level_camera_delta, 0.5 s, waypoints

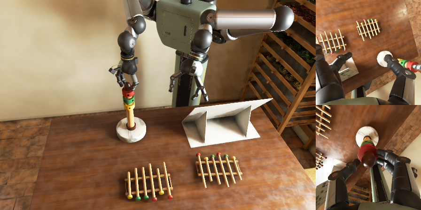R -128 696 890, -3 100 1, -71 -3 70, 39, tips 0 -30 145, 23 28 147, 0 27 146, -23 102 129. L 120 633 761, -29 87 -40, -94 -19 27, 81, tips 0 51 145, 23 -102 129, 0 -48 146, -23 -103 129. Base. Camera 1036, 1 68 73, 100 -2 0

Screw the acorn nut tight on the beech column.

R492500502500373500499t500500500i500500500m500500500r500500500 L501500500501500500501t500500500i500501501m500500500r500501500 B501500500
